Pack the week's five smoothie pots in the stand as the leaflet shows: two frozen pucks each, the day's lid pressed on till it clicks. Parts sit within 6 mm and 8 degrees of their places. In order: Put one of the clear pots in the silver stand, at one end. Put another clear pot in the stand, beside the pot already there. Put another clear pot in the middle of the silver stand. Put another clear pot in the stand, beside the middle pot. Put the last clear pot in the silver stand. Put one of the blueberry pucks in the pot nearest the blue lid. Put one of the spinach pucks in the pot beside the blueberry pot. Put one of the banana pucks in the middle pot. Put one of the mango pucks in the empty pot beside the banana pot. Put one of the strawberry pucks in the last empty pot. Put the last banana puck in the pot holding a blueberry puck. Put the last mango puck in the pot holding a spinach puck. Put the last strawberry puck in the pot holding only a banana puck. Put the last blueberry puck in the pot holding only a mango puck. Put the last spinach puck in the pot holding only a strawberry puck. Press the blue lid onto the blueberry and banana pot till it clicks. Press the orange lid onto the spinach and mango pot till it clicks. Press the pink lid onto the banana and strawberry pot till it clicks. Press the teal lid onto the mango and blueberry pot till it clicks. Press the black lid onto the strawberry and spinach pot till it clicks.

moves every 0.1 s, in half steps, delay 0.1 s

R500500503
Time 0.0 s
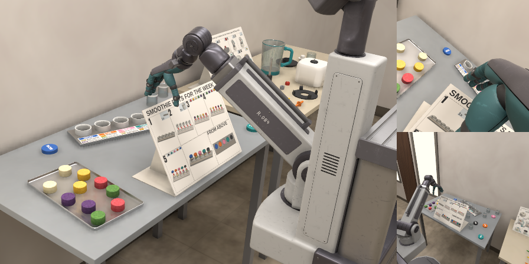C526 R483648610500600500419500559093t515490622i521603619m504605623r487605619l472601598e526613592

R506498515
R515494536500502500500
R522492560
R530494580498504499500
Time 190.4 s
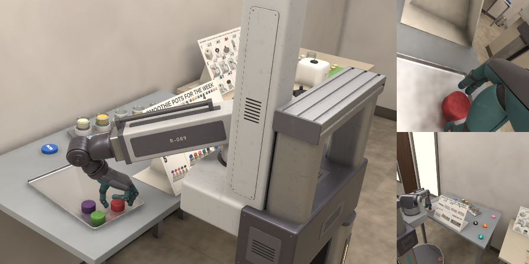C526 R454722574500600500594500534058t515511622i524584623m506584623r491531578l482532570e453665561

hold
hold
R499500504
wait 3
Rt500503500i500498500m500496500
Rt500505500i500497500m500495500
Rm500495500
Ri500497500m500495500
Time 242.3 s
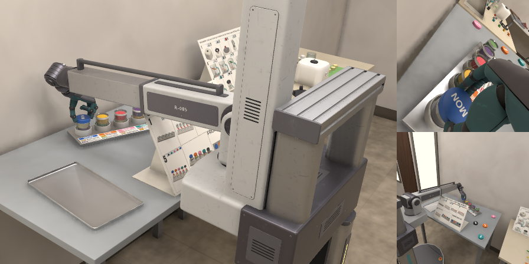C526 R402708696500600500572500570051t516512622i523579623m506578623r492528565l483531557e405656660

hold
R502504501
R502506501
R500508503
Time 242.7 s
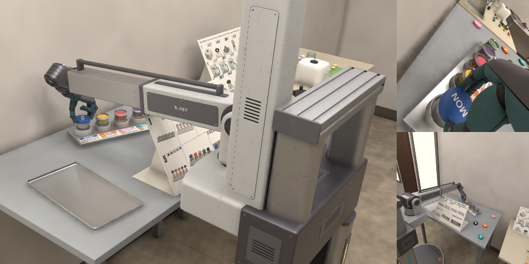C526 R402709696500600500572500570051t516512622i523579623m506578623r492528565l483531557e405656660

R500500503t499522495i499486499
hold
hold
R500500500
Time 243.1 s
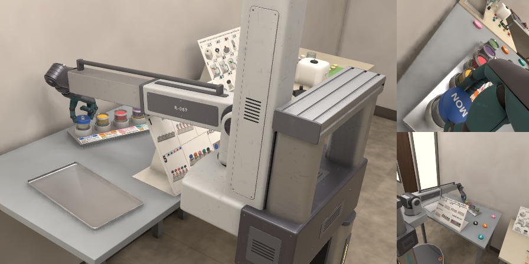C526 R402709696500600500572500570051t516512622i523579623m506578623r492528565l483531557e405656660

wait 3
R502502501
hold
R502504501
R502506501
R500506503
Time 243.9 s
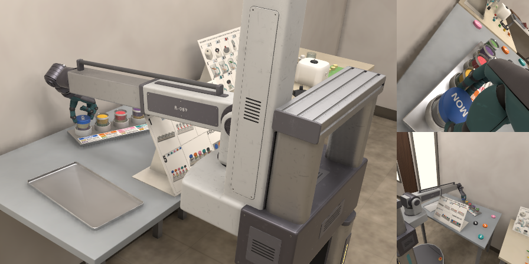C526 R402709696500600500572500570051t515512622i524579623m506578623r492528565l483531557e405656660

R499508502
R502510501
R502510501
R502512501
hold
R500502503
hold
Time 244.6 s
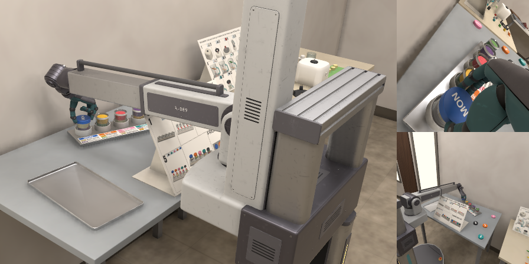C526 R402709696500600500572500570051t515512622i524579623m506578623r492528565l483531557e405657660

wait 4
R502504501
R503500500
R501498498
R500496500
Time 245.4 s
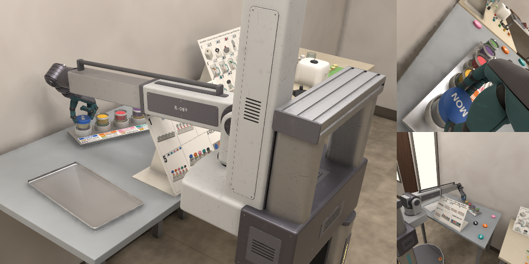C526 R402709696500600500572500570051t515513622i524579623m506578623r492528565l483531557e405656660

R500494500
R502492501
hold
R502496501
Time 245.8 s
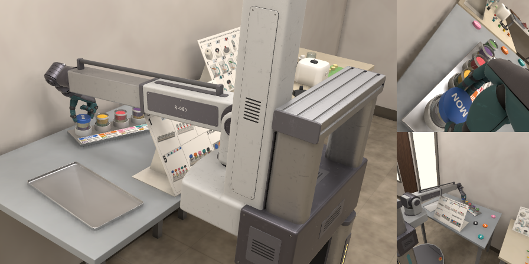C526 R402708696500600500572500570051t515513622i524579623m506578623r492528565l483531557e405655660

hold
hold
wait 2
R500500503
R500502503
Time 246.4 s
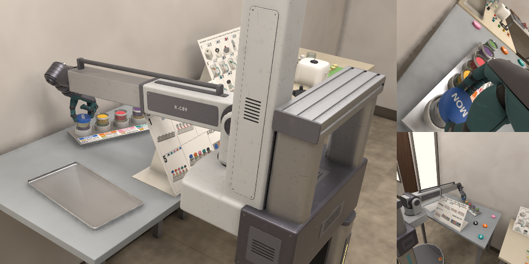C526 R402708696500600500572500570051t515513622i524579623m506578623r492528565l483531557e405655660

R500504503
R502504501
R500504500
R500504500
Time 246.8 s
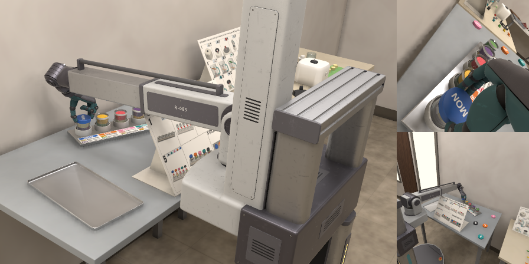C526 R402709696500600500572500570051t515513622i524579623m506578623r492528565l483531557e405656661

R500504500
R502504501
R502506501
R502500501
hold
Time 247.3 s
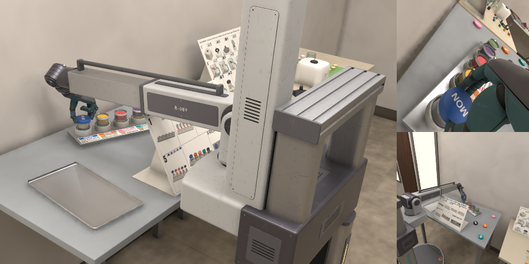C526 R402709696500600500572500570051t515513622i524579623m506578623r492528565l483531557e405656660

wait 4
Rt500520496i499487499m500489498
Rt500509499i499494500m500495500r500500499l500501500
Rt500499500i500501500m500501500r500499500l501500500
Rr499500500l500500501
Ri500501500r500501500l500499500
Rt500499500i500501500m500501500r500501500
Rt500498500i500502500m500502500
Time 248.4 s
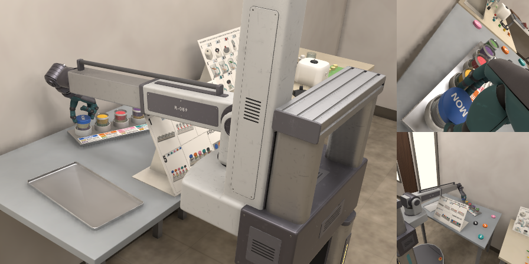C526 R402709696500600500572500570055t515511623i524581623m506580623r492529565l483530556e405656661

Rt499495500i500505500m500507500r500500502l500500502
Rt499493499i500507500m500509500r500500505l500501508
Rt500496499m500507500r500499506
Rt500500499r500500506l499502511
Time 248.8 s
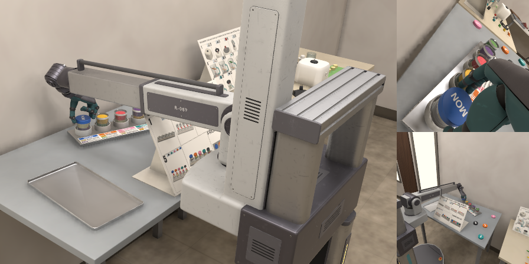C526 R402709696500600500572500570068t515505622i524587623m506587623r492529569l483530560e405656661

hold
Rr499501503
Rr499501502
Rr499501502l500501502
Rr500501502
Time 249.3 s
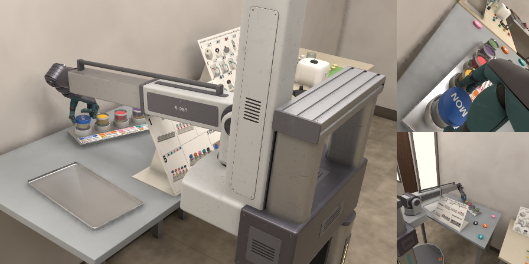C526 R402709696500600500572500570068t515506622i524589623m506589623r491530576l481532569e405656660

hold
Rr500501501l501500501
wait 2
R500482503
R500462503
R502442501
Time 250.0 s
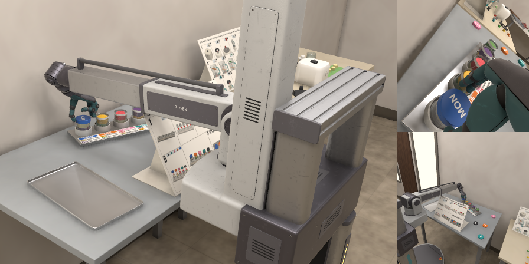C526 R402706697500600500572500570068t515506622i524589623m506589623r491531578l482532570e405655661

R504432498
R511442493502492501500
R515462492502482501500
R516480493500474500500
